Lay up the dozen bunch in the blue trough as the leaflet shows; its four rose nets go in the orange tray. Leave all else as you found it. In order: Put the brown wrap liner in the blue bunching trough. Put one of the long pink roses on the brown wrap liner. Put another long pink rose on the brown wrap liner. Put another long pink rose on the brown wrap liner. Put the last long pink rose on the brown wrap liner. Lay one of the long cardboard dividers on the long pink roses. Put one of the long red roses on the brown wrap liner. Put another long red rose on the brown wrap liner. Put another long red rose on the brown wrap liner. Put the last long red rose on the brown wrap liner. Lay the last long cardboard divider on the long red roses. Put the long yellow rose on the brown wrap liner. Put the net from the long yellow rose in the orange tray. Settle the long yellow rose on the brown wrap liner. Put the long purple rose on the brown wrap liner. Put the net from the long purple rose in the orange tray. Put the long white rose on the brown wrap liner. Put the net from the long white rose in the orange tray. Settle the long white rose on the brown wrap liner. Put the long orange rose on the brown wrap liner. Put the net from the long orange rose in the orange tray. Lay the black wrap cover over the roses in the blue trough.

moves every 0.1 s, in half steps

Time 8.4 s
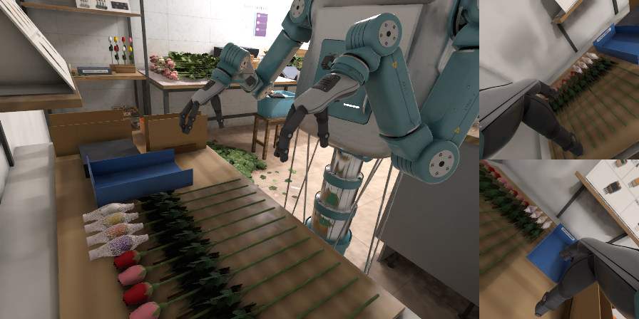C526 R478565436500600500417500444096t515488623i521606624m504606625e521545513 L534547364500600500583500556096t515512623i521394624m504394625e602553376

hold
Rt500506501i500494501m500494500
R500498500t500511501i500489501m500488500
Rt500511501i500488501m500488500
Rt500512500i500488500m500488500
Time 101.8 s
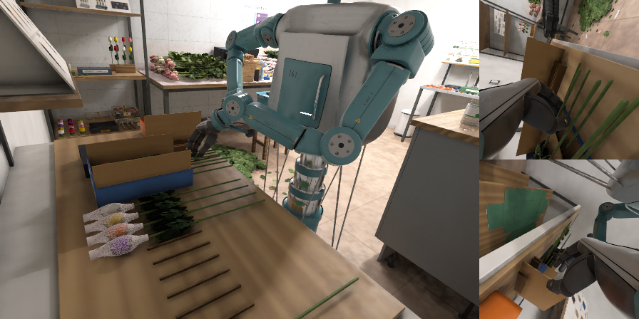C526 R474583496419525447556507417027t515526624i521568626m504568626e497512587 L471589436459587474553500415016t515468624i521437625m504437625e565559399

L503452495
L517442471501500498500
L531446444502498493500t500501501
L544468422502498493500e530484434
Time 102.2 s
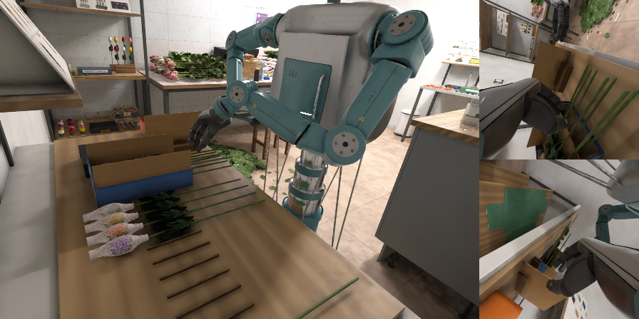C526 R474583496419525447556506418027t515526624i521568626m504568626e497512587 L475578430460588474554499416016t515469624i521438625m504437625e565557393

L553492410504500491500e548486430
L555500403504500491500
L554502405504500491500i500499501m500499500
L554504405501498489500
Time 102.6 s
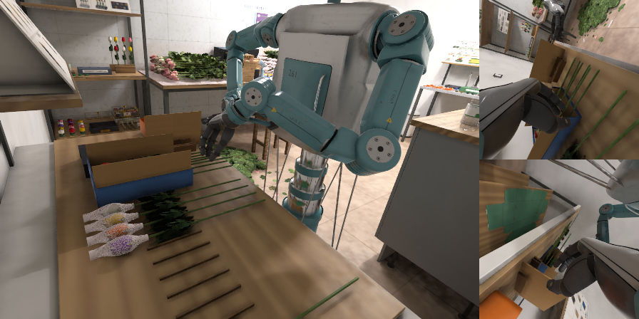C526 R474583496419525447556507418027t515526624i521568626m504568626e497512587 L486577411466591477554499416017t515469625i521437625m504437625e577554379

L553504403501498489500i500499500
L554504405504500491500
L552504408504500491500t500501500
L554504405502498491500
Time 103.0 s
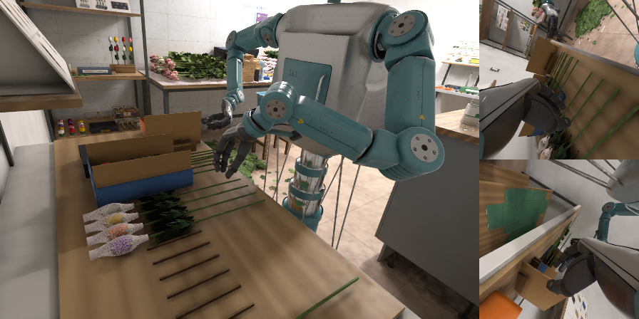C526 R474583496419525447556507418027t515526624i521568626m504568626e497512587 L499578391472594479554497416018t515470625i521436625m504436625e590549369

L553506403501498489500
L553506403503500489500
L552506406504500491500
L552504408502498491500e537476482
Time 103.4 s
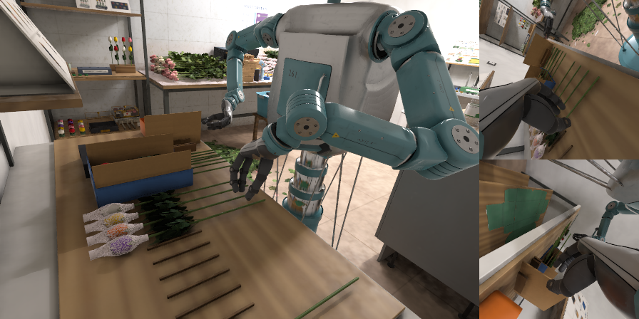C526 R474583496419525447556507418027t515526624i521568626m504568626e497512587 L509579373478596480554495416019t515470625i521436625m504436625e600542362

L554502407502498491500
L554504407502500491500
L554506407503500489500i500499500m500499500
L552504406503498489500
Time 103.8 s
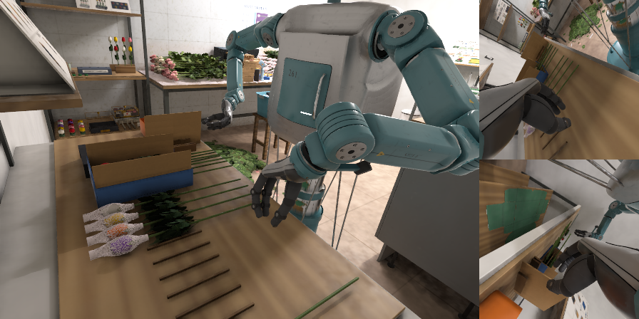C526 R474583496419525447556507418027t515526624i521568626m504568626e497512587 L523580351485597483554493416019t515470625i521436625m504436625e606537359

L552502406502498491500
L556506405502500491500
L554510407502500491500t500501500
L545520420500498492500
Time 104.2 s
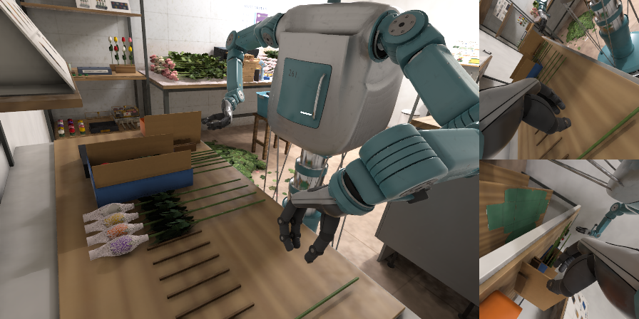C526 R474583496419525447556507418027t515526624i521568626m504568626e497512587 L535581331491598485554492416020t515470625i521435625m504435625e606532356

L535530437
L522532459499500496500
L514528476
L506516490
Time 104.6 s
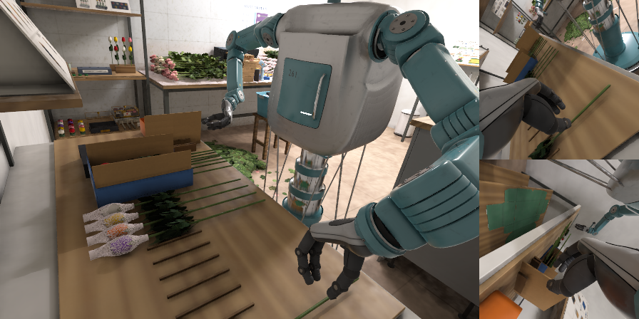C526 R474583496419525447556507417027t515526624i521568626m504568626e497512587 L541587321494599486554491416021t515471625i521435625m504435625e602532356

hold
hold
L500500500
L500504500
